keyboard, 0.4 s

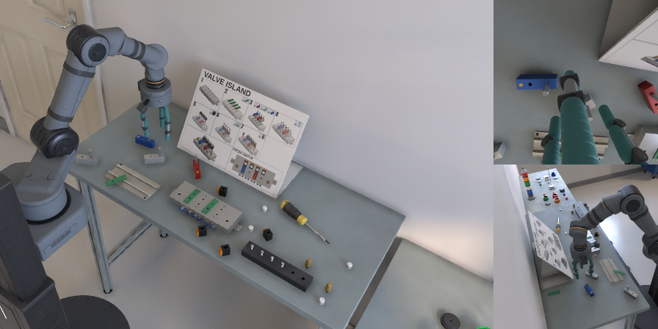R -222 1134 1314, 1 100 -1, 94 0 35, 68. Base. Camera 2087, 5 69 72, 100 -7 0

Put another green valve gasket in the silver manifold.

> d12 f4 w88 q1
